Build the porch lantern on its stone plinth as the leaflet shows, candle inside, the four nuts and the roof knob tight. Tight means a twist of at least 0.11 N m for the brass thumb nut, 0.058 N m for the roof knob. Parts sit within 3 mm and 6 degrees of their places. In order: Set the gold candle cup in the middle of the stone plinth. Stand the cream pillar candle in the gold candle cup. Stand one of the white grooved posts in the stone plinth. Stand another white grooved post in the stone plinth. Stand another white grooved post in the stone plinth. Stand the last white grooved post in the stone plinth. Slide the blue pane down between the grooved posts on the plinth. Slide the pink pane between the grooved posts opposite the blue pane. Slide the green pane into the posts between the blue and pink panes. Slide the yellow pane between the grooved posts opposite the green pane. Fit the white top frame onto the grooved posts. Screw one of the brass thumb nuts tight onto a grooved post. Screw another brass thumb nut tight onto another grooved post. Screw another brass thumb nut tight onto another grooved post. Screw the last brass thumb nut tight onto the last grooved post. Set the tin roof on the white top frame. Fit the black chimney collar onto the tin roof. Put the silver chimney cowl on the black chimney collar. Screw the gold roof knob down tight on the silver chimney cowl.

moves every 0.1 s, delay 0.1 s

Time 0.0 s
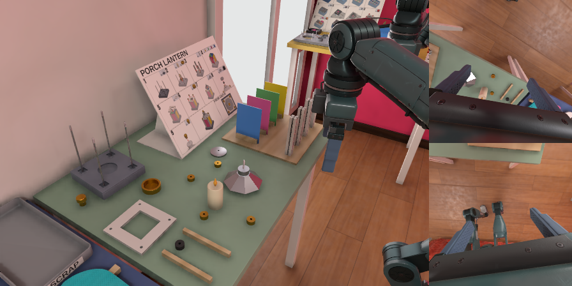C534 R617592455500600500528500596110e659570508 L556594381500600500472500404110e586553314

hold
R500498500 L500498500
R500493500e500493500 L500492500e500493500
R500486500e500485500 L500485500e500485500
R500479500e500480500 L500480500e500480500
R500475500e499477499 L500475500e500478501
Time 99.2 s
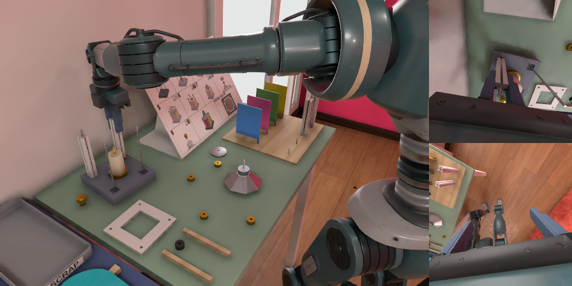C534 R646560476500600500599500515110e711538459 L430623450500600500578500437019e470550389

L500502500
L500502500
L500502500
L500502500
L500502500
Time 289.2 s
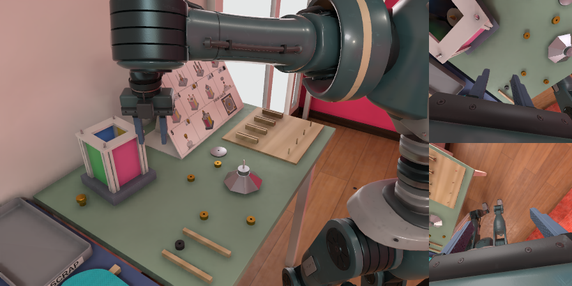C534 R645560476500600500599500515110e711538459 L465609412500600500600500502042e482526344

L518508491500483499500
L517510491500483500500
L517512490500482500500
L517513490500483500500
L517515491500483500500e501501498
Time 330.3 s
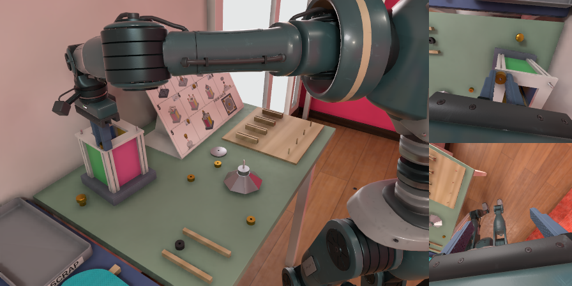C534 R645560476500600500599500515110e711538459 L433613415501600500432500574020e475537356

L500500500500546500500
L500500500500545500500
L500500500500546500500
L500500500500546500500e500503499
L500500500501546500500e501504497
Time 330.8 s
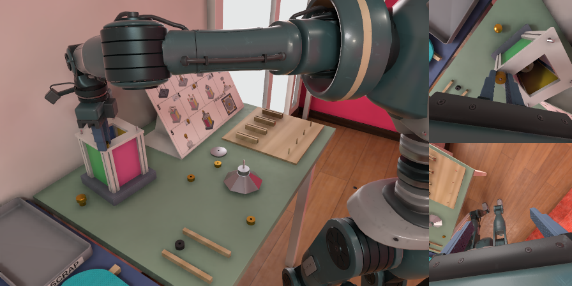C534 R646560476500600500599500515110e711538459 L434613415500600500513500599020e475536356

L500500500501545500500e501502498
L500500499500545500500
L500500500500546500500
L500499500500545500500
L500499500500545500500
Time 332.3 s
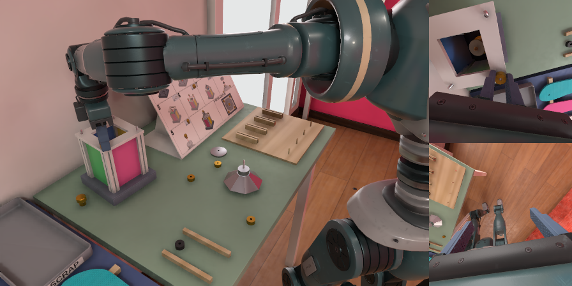C534 R646560476500600500599500515110e711539459 L434613414500600500537500407020e475538355

L499499500500545500500e500503499
L499499500500545500500e500504499
L499499500500544500500
L499499499500536500500
L499499500500525500500
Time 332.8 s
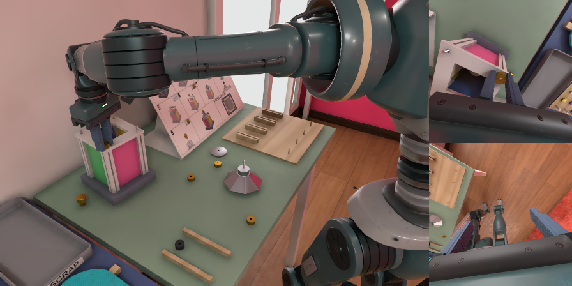C534 R645560476500600500599500515110e711538459 L434613414500600500452500412020e475538355

L499499500500514500500
hold
hold
L499499500500501500500
L499499500500503500500
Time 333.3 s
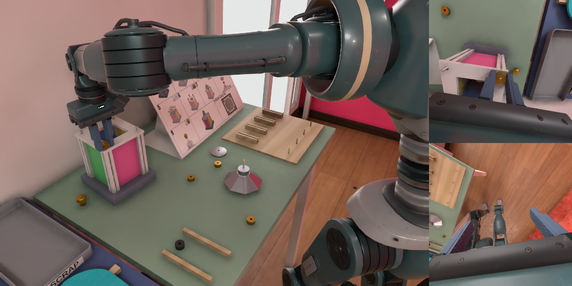C534 R646560476500600500599500515110e711538459 L433613414500600500432500426020e475538355

L499499500500504500500
L499500500500504500500
L499500500500504500500
L499500500500504500500
hold
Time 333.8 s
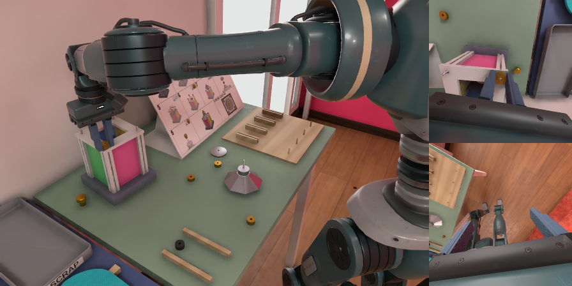C534 R646560476500600500599500515110e711538459 L433613414500600500427500432020e475538355

hold
L499500500500500500515
L499500500500500500512
hold
hold
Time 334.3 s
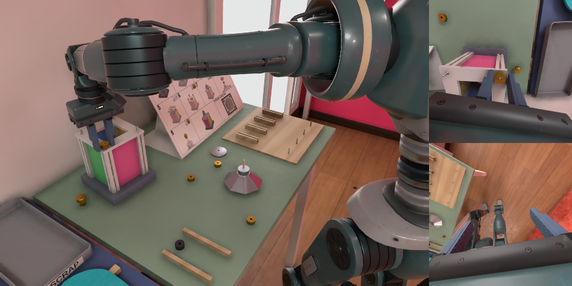C534 R645560476500600500599500515110e711538459 L433613414500600500425500434030e475538355

L501500501500497500500
L501500501500488500500
L500500500500477500500
L500500500500463500500e500502500
L500500500500452500500e500502500
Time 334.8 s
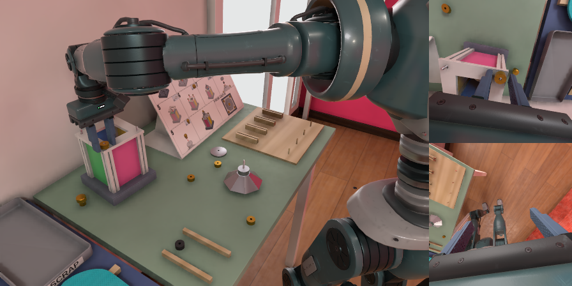C534 R645560476500600500599500515110e711538459 L433613414500600500439500421032e475538356

L500500500500447500500e500501499
L500500500500447500500e500499500
L500500500500447500500e500499500
L501500500500446500500e500500500
L500500500500447500500e500499500
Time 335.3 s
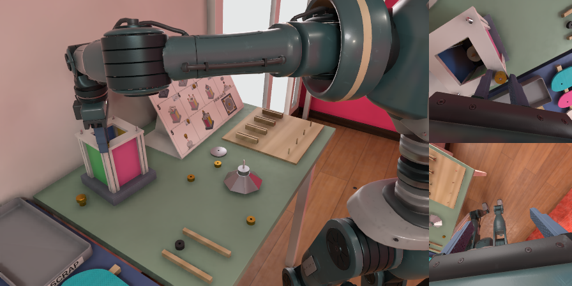C534 R646560476500600500599500515110e711538459 L434613414500600500531499405032e475538356

L500500499500447500500e500499500
L500500499500447500500e500499500
L500500500500447500500e500499500
L500500500500447500500e500499500
L500500500499446500500e500499500
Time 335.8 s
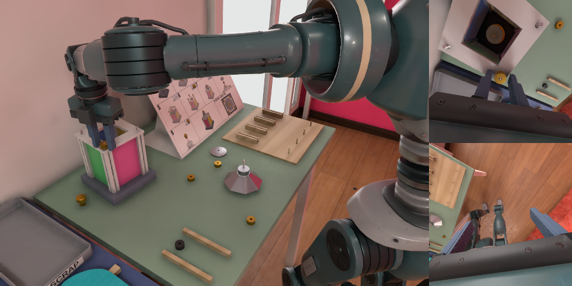C534 R646560476500600500599500515110e711538459 L434613414501600500597499477032e475538355

L500500500499447500500e500499501
L500500500500448500500e500499500
L500500500500447500500e500500500
L500500500500447500500e500499500
L500500500499447500500e500499501
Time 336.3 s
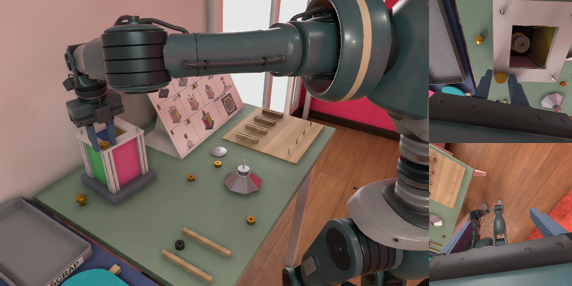C534 R646560476500600500599500515110e711538459 L434613415501600500570499571032e475537355

L500499500499446500500e500499500
L500500500500446500500e500499500
L500500500500447500500e500499500
L500500500499447500500
L500499501500446501500
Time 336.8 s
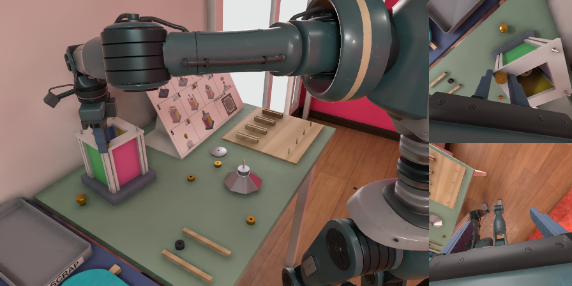C534 R646561476500600500599500515110e711539459 L434613414501600500476500597032e475537356

L500500500500447500500
L500500499500447500500e500501500
L500501500500447500500
L500500501500449500500
L499500500499458500500
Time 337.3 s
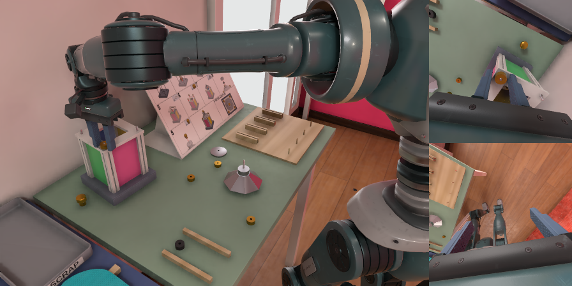C534 R646561476500600500599500515110e711539459 L433613415500600500405500530032e475536356

L500500500500470500500
L500500500500484500500
hold
hold
L500500500500501500482
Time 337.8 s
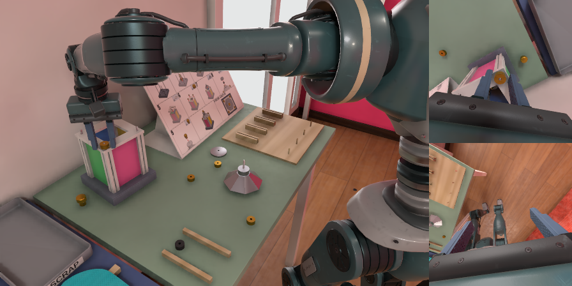C534 R646560476500600500599500515110e711539459 L433613414500600500402500482032e475535356

hold
hold
hold
hold
hold
L500500500500511500504
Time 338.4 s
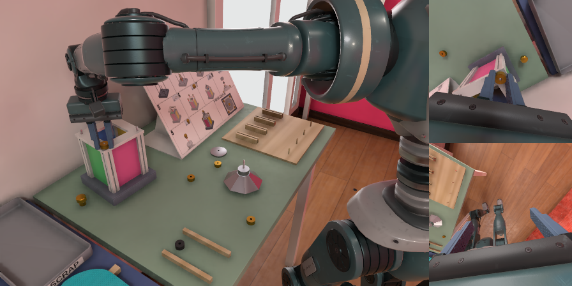C534 R646560476500600500599500515110e711539459 L433613414500600500401500483021e475535356

L500500500500523500500
L500500500500527500500e500504498
L500500500500527500500
L500500501500527500500
L500499500500527500500
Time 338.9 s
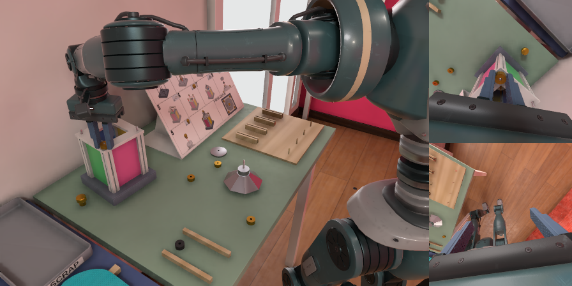C534 R645560476500600500599500515110e711538459 L433613415500600500402500521021e475536356

L500499500500527500500
L500499500500527500500
L500499500500527499500
L500500500500525499500
L500500500500515500500
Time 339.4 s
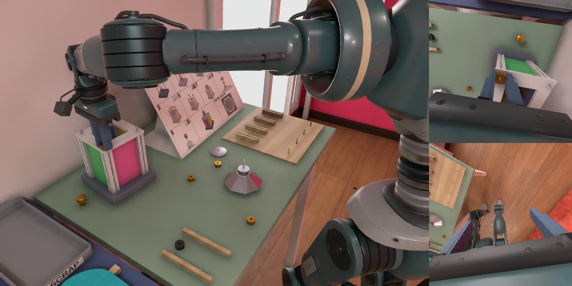C534 R645560476500600500599500515110e711538459 L433613415500600500426500568020e475536356

hold
hold
L500500500500513500500
L500500500500526500500e501503498
L500500500500530500500e501504497
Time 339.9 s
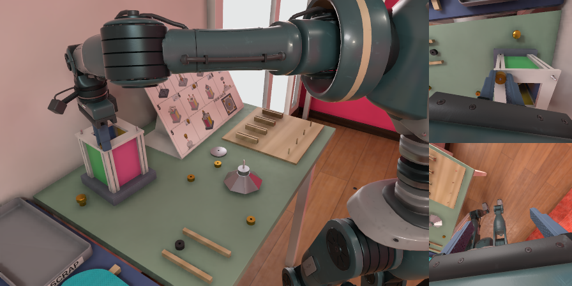C534 R645560476500600500599500515110e711538459 L433613415500600500442500582020e475536356

L501499500501530500500
L501499500501530500500
L501499500500527500500
L501499500500517500500
hold
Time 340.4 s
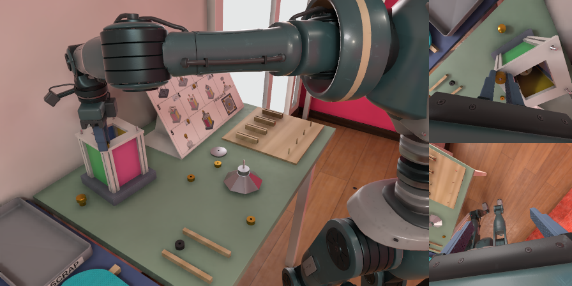C534 R645560476500600500599500515110e711538459 L433613415500600500495500600020e475537356

hold
L501499499500513500500
L501499499500526500500
L501499500500530500500
L501499500500530500500
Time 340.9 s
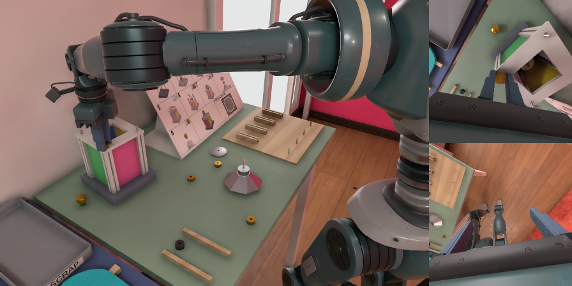C534 R645560476500600500599500515110e711538459 L433613415500600500520500598020e475536356

L501499500500530500500e500504499
L501500499500527500500
L501500499500517500500
hold
hold
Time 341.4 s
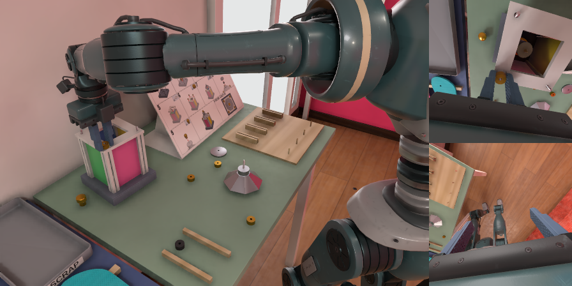C534 R645560476500600500599500515110e711539459 L434613415500600500564500577020e475537355

L500500499500513499500
L500500499500525499500
L500500499500529500500
L500500499500530500500
L500500499500530500500
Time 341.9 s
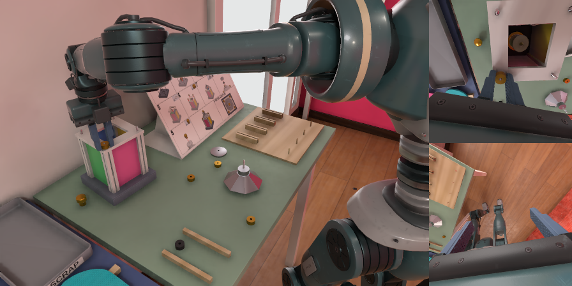C534 R646560476500600500599500515110e711539459 L434613415501600500585499553020e475537356

L500500499500528500500
L500500499500517500500
L500500499500506500500
hold
hold
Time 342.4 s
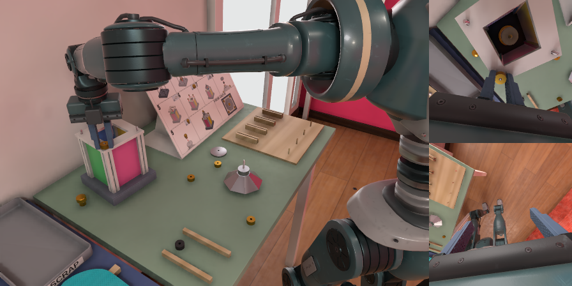C534 R645560476500600500599500515110e711539459 L434613415501600500599499517020e475537356

L500500499500512500500e500503499
L500499499500525500500e500504499
L500499499500529500500
L500499499500530500500
L500499500500530500500
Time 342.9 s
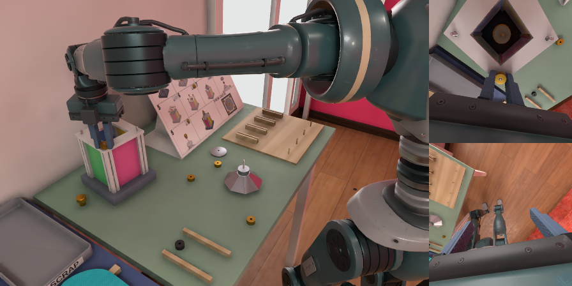C534 R645560476500600500599500515110e711539459 L434613415501600500599499486020e475538356

L500499500500528500500
L500499500500517500500
hold
hold
hold
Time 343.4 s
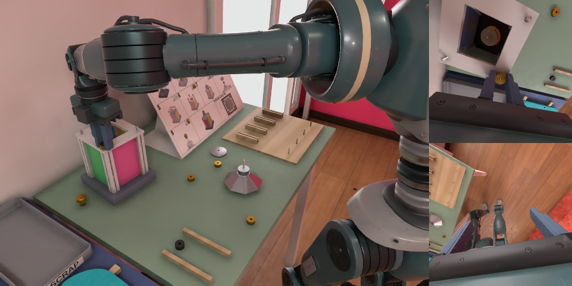C534 R645560476500600500599500515110e711539459 L434613415501600500586499450020e475537356

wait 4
L500498500500512500500
L500498500500525500500
L500498500500530500500
L500498500500530500500e500503499
L500498500500530500500e500504499
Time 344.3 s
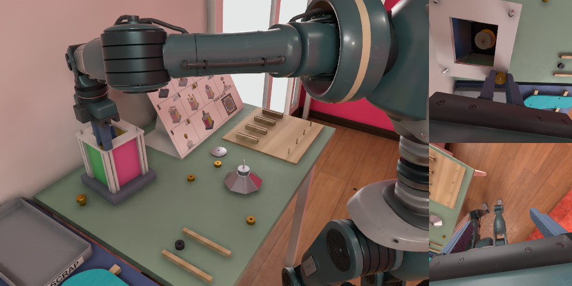C534 R645560476500600500599500515110e711539459 L434613415501600499568499427020e475537356

L500498500501530500500
L500498500501530500500
L500499500500528500500
L500499500500517500500
L500499500500506500500
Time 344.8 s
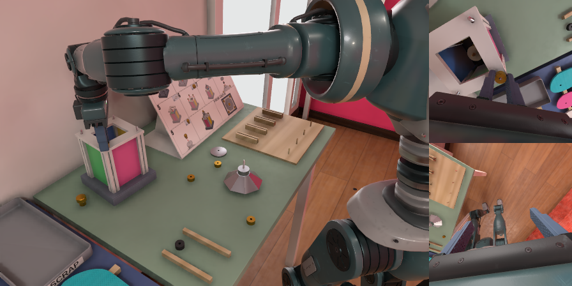C534 R645560476500600500599500515110e711539459 L434613414500600500519500402022e475538355

hold
hold
L500499500500505500500
L500499500500511500500
L500500500500513500500
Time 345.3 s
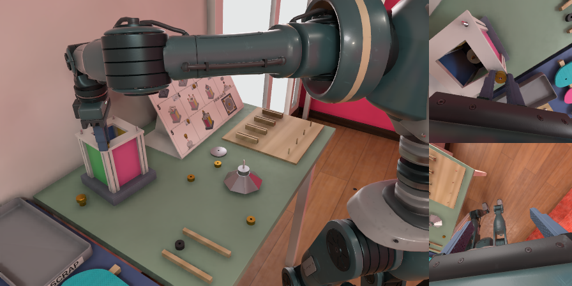C534 R645560476500600500599500515110e711539459 L434613414501600500511500401021e475538355

L500500500500513500500
L500500500500513500500
L500500500500513500500
L501500500500513500500
L501500500500513500500
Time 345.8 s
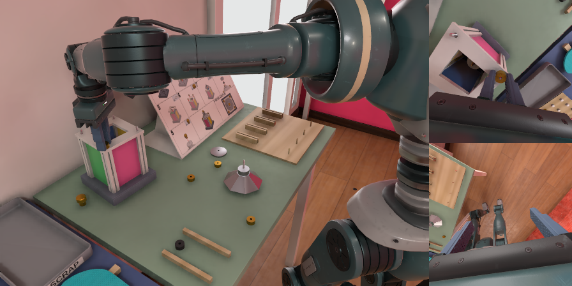C534 R645560476500600500599500515110e711539459 L433613414500600500485500401020e475538356

L500500500500513500500
L500500500500513500500e500504499
L499500500500508500500
hold
hold
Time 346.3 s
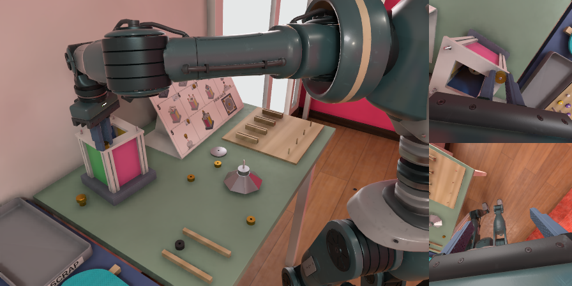C534 R646560476500600500599500515110e711539459 L434613414500600500465500406020e475539355

L500500500500500500516
hold
hold
hold
hold
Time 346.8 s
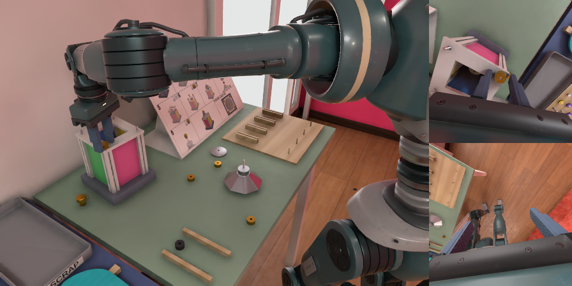C534 R645560476500600500599500515110e711539459 L433613414501600500464500407037e475539355

hold
hold
hold
L500501500
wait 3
L500500500500500500475
hold
hold
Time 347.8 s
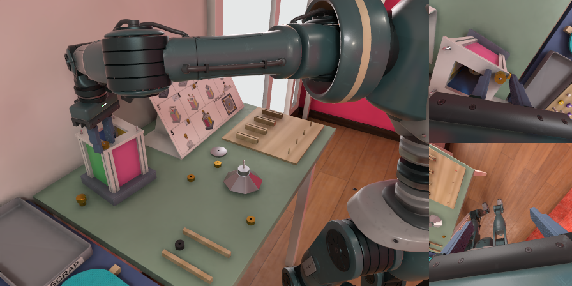C534 R646560476500600500599500515110e711539459 L433613414501600500464500407036e475539355

hold
hold
hold
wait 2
L500500500500506500500
L500500500500511500500
